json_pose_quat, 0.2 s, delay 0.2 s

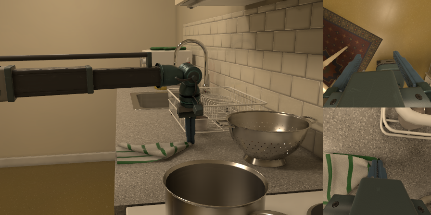R 229 -935 19, 19 -7 -98, -1 -100 7, 2. L 794 169 15, 0 0 -100, 0 -100 0, 80. Camera -756 -702 361, 97 -13 -22, -14 -99 -1
{"right": {"position": [0.229, -0.935, 0.019], "rotation": [0.035, 0.995, -0.003, 0.095], "gripper": 0.002}, "left": {"position": [0.794, 0.169, 0.015], "rotation": [0.001, -1.000, 0.000, -0.001], "gripper": 0.080}}

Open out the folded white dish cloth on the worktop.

{"right": {"position": [0.229, -0.935, 0.018], "rotation": [0.002, 0.996, -0.003, 0.086], "gripper": 0.000}, "left": {"rotation": [0.000, -1.000, 0.000, -0.001]}}
